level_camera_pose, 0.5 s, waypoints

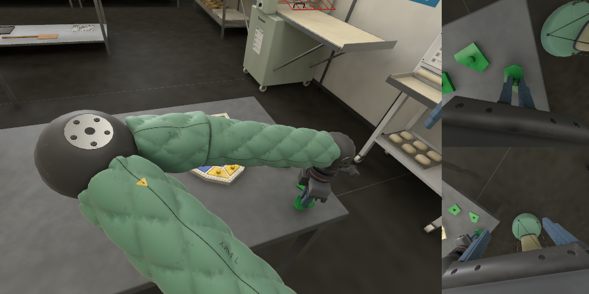R 598 308 428, 0 100 0, 96 0 -28, 110. L 297 569 383, 0 100 0, -21 0 -98, 13. Base. Camera 615, 5 69 72, 100 -8 0
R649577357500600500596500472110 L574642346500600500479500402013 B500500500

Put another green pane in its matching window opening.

L568639352500600500535500406009
